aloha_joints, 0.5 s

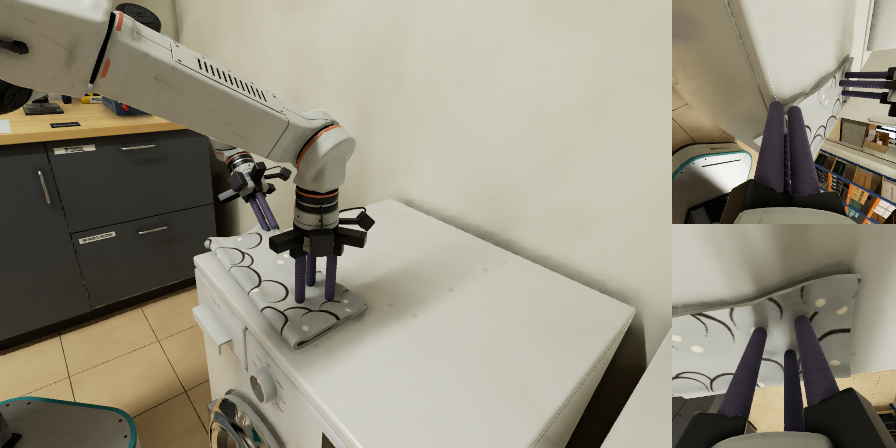R joints 112 -15 31 51 -4 -75 -20, 713 82 29, 0 0 -100, 98 -20 0, 40. L joints 149 71 2 118 -21 -11 20, 584 307 24, 56 -56 -62, 43 -44 79, 8. Torso joints 692. Camera 777 -424 406, -6 90 -44, 99 10 6
[2.594, 1.245, 0.031, 2.064, -0.367, -0.196, 0.351, 0.07, 1.949, -0.259, 0.536, 0.886, -0.078, -1.318, -0.352, 0.35, 0.692]

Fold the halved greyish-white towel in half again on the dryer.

[2.681, 1.212, -0.029, 2.095, -0.351, -0.197, 0.375, 0.04, 1.947, -0.258, 0.534, 0.890, -0.080, -1.313, -0.353, 0.35, 0.692]
